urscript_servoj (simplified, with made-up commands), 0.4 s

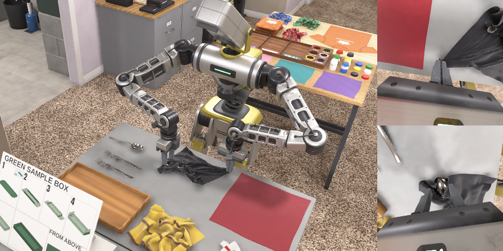R joints 69 31 -87 107 -110 88 -13, 386 -86 862, 0 -1 -100, -100 2 0, 42. L joints 62 51 -90 132 62 -85 81, 287 157 852, 1 -2 -100, -1 -100 2, 2. Torso joints 432. Base. Camera 1433 566 1952, -71 -38 -59, -50 86 5
right: servoj([1.2028, 0.5428, -1.5259, 1.8653, -1.9160, 1.5288, -0.2301])
right: rq_move(157)
left: servoj([1.0770, 0.8932, -1.5646, 2.3051, 1.0831, -1.4812, 1.4175])
left: rq_move(251)
set_torso([0.432])
set_base([0.000, 0.000, 0.0000])

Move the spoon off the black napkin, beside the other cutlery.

right: servoj([1.1873, 0.5416, -1.5362, 1.8543, -1.9345, 1.5111, -0.2342])
left: rq_move(255)
set_base([0.000, 0.000, 0.0001])
